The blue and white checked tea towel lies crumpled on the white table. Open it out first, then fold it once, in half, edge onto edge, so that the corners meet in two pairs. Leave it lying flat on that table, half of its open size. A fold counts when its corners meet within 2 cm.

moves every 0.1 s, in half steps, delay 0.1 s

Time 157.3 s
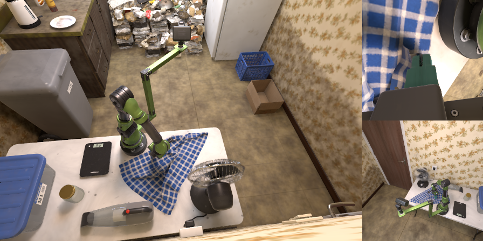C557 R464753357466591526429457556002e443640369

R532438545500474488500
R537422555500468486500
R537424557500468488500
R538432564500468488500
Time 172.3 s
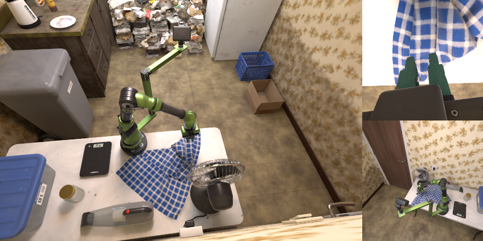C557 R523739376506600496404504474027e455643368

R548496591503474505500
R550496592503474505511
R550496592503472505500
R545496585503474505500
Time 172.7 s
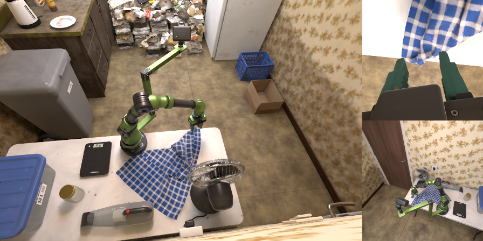C557 R532738393502600498409501458050e465647368

R527496554504484503500
R509498519
hold
hold
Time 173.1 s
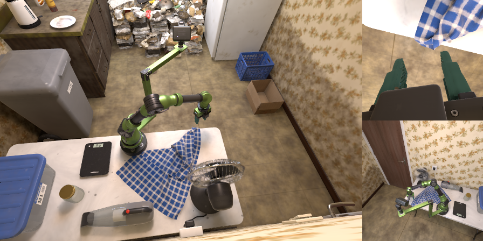C557 R538737405500600500415500447050e474652370

hold
hold
R499524490500514500486
R499546478500528500471
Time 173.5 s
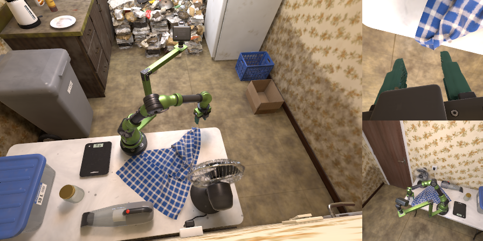C557 R538738405500600500415500448050e474652370

R498556473500534500500
R498554473500534500460
R497552475500534500460
R499550478500532500461
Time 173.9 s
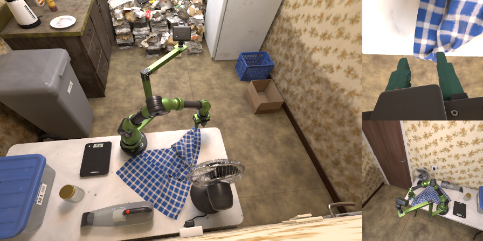C557 R537751399500600500404500473025e477654369

R498556482500526500500e521518491
R498564482500520500500
R499566490
R501560496
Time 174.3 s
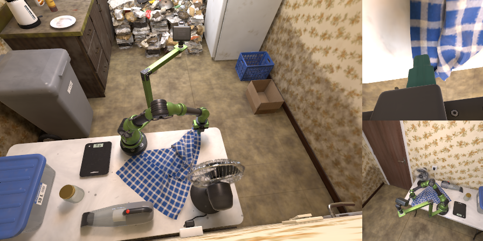C557 R537764395500600500401500488000e482659368

R500544500500500500500
R502526498500502500500
R521510493500508498500
R542506486501516496500
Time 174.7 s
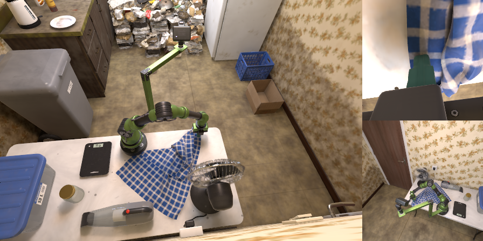C557 R539770395500600500400500491000e485662368

R553506481501520496500
R555504479501520496500
R555504479501520496500
R556504477501520496500
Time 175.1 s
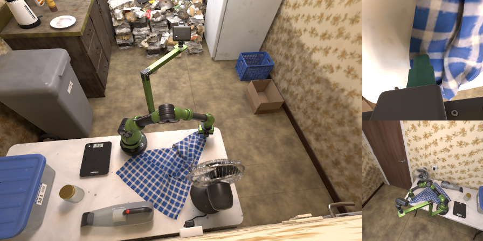C557 R549770392503600501400503503000e489665368

R552504475501520496500
R552504473501518494500e519526491
R550504471501518492500e518526488
R551504469501516492500
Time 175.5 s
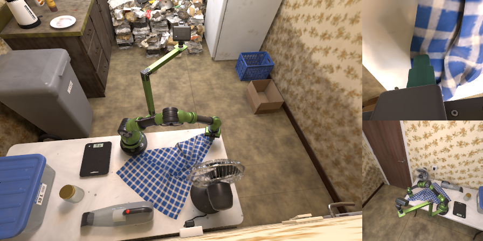C557 R561769386507600500402507519000e493672367

R549504464501516492500
R547504464501516492500
R546504462501516492500
R543506466501516494500
